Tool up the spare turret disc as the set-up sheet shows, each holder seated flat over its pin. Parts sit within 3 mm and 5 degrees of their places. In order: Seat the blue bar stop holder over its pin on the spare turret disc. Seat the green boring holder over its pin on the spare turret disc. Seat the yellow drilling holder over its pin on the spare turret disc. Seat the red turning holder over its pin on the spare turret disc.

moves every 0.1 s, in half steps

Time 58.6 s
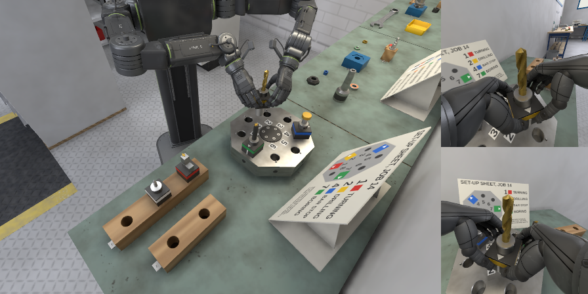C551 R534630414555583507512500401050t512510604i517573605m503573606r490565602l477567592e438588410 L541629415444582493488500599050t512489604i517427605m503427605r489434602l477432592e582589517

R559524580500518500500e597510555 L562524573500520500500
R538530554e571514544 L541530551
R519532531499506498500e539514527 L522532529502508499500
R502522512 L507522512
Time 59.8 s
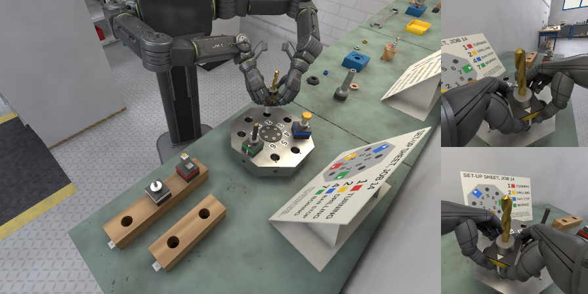C551 R545638427556583501501500400050t512510604i517573605m503573606r490565602l477567592e453591418 L553638428443582500499500600050t512489604i517427605m503427605r490434602l477432592e581593525

hold
hold
hold
R494504501498500496500 L496502502498500496500
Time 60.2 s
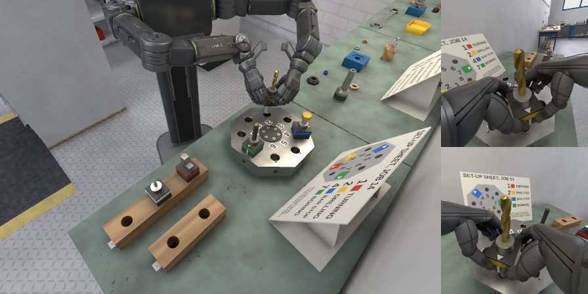C551 R545638427556583501501500400050t512510604i516573605m503573606r490565602l477567592e452591418 L552638427443583500499500600050t512489604i517427605m503427605r490434602l477432592e581593525

R494512501496500493500e496528497 L496510502496500493500e501500497
R494520501e497538499 L495518503e500500496
R495522503e498538501 L496522502
R495532503e499540503 L496532502
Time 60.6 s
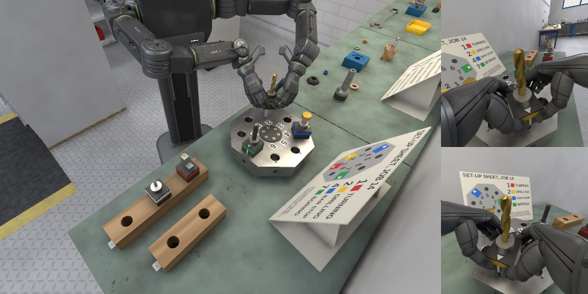C551 R545642427558582500501499400050t512510604i516573605m503573606r490565602l477567592e452596418 L552642427446584498499501600050t512489605i517427605m503427605r490434602l477432592e581593525

R495542503e501550506 L497540504
R496546502e497556506 L496546502
R496544502e495554507 L496544502
R495536503e495548507 L496536502
